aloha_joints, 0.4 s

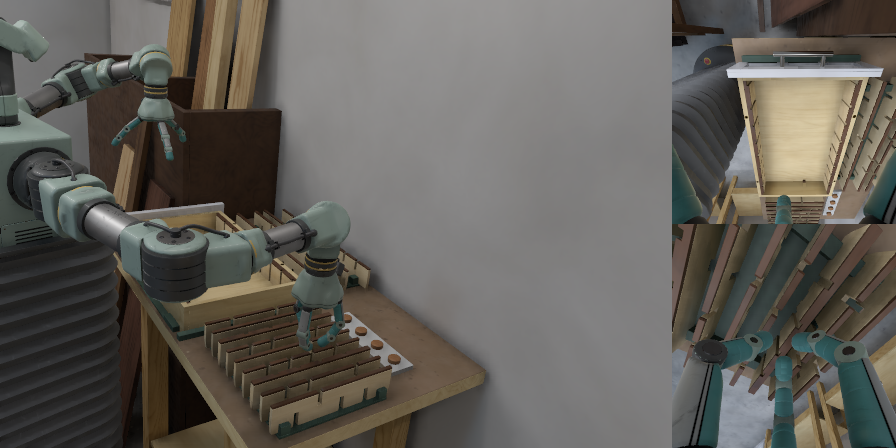R joints 95 93 -92 93 -126 112 -116, 333 -613 104, 1 1 -100, -18 -98 -1, 21, tips 0 -21 146, 15 9 146, -15 8 146. L joints 104 34 -76 104 -125 137 40, 454 150 266, 1 0 -100, 95 30 1, 142, tips 0 109 127, 95 -55 129, -95 -55 129. Torso joints 373. Base. Camera -367 -1246 715, 70 61 -37, 68 -72 11
[1.809, 0.592, -1.335, 1.817, -2.185, 2.384, 0.693, 1.00, 0.000, 0.109, 0.127, 0.095, -0.055, 0.129, -0.095, -0.055, 0.129, 1.650, 1.627, -1.605, 1.626, -2.208, 1.962, -2.029, 0.15, 0.000, -0.021, 0.146, 0.015, 0.009, 0.146, -0.015, 0.008, 0.146, 0.373, 0.000, 0.000, 0.000]

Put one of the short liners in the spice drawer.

[1.809, 0.593, -1.335, 1.817, -2.185, 2.384, 0.693, 1.00, 0.000, 0.109, 0.127, 0.096, -0.055, 0.128, -0.096, -0.055, 0.128, 1.616, 1.630, -1.632, 1.556, -2.173, 1.877, -2.026, 0.18, 0.000, -0.021, 0.147, 0.018, 0.011, 0.147, -0.018, 0.010, 0.147, 0.373, 0.000, 0.000, 0.000]
